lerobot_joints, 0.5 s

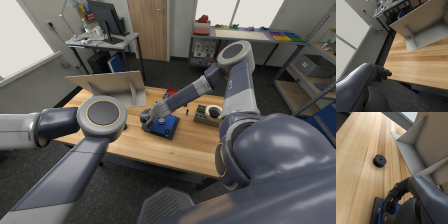R joints 38 99 -127 104 42 -30 76, 490 -126 865, 0 -1 -100, 91 42 0, 20, tips 16 28 124, 24 61 125, 6 64 125, -10 42 56, -22 41 51. L joints -38 96 64 110 -69 -100 -66, 468 275 1120, 0 0 -100, -100 -1 0, 96, tips 15 12 123, 21 -106 124, 4 -106 125, -13 -107 122, -28 -104 102. Torso joints 579. Base. Head -30 50. Camera 101 -38 1436, 56 -32 -76, -50 -87 0
{"right_j1.pos": 38.2, "right_j2.pos": 99.3, "right_j3.pos": -127.3, "right_j4.pos": 104.5, "right_j5.pos": 42.5, "right_j6.pos": -30.4, "right_j7.pos": 75.7, "right_grip.pos": 21, "right_thumb_x.pos": 16.3, "right_thumb_y.pos": 27.5, "right_thumb_z.pos": 123.9, "right_index_x.pos": 24.2, "right_index_y.pos": 61.0, "right_index_z.pos": 125.1, "right_middle_x.pos": 6.2, "right_middle_y.pos": 63.8, "right_middle_z.pos": 124.6, "right_ring_x.pos": -10.2, "right_ring_y.pos": 41.8, "right_ring_z.pos": 56.4, "right_little_x.pos": -21.8, "right_little_y.pos": 41.3, "right_little_z.pos": 51.2, "left_j1.pos": -37.9, "left_j2.pos": 95.8, "left_j3.pos": 64.0, "left_j4.pos": 110.2, "left_j5.pos": -69.1, "left_j6.pos": -99.5, "left_j7.pos": -65.9, "left_grip.pos": 100, "left_thumb_x.pos": 15.1, "left_thumb_y.pos": 12.0, "left_thumb_z.pos": 123.1, "left_index_x.pos": 21.1, "left_index_y.pos": -105.7, "left_index_z.pos": 124.2, "left_middle_x.pos": 4.0, "left_middle_y.pos": -106.2, "left_middle_z.pos": 125.3, "left_ring_x.pos": -12.5, "left_ring_y.pos": -106.9, "left_ring_z.pos": 121.5, "left_little_x.pos": -28.1, "left_little_y.pos": -104.4, "left_little_z.pos": 102.2, "t1.pos": 578.9, "forward.pos": 0.0, "left.pos": 0.0, "turn_left.pos": 0.0, "pan.pos": -29.7, "tilt.pos": 49.6}

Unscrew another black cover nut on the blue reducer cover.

{"right_j1.pos": 38.6, "right_j2.pos": 97.0, "right_j3.pos": -125.1, "right_j4.pos": 104.8, "right_j5.pos": 41.1, "right_j6.pos": -36.5, "right_j7.pos": 80.1, "right_grip.pos": 22, "right_thumb_x.pos": 16.1, "right_thumb_y.pos": 25.4, "right_thumb_z.pos": 124.2, "right_index_x.pos": 24.2, "right_index_y.pos": 62.2, "right_index_z.pos": 125.2, "right_middle_x.pos": 6.6, "right_middle_y.pos": 64.9, "right_middle_z.pos": 125.0, "right_ring_x.pos": -10.0, "right_ring_y.pos": 42.0, "right_ring_z.pos": 55.9, "right_little_x.pos": -22.0, "right_little_y.pos": 41.0, "right_little_z.pos": 51.6, "left_j1.pos": -37.9, "left_j2.pos": 95.8, "left_j3.pos": 64.0, "left_j4.pos": 110.2, "left_j5.pos": -69.0, "left_j6.pos": -99.5, "left_j7.pos": -65.8, "left_grip.pos": 100, "left_thumb_x.pos": 15.0, "left_thumb_y.pos": 12.0, "left_thumb_z.pos": 123.1, "left_index_x.pos": 21.1, "left_index_y.pos": -105.7, "left_index_z.pos": 124.2, "left_middle_x.pos": 4.0, "left_middle_y.pos": -106.2, "left_middle_z.pos": 125.3, "left_ring_x.pos": -12.5, "left_ring_y.pos": -106.9, "left_ring_z.pos": 121.5, "left_little_x.pos": -28.2, "left_little_y.pos": -104.4, "left_little_z.pos": 102.2, "t1.pos": 579.0, "forward.pos": 0.0, "left.pos": 0.2, "turn_left.pos": 0.0, "pan.pos": -29.7, "tilt.pos": 49.6}
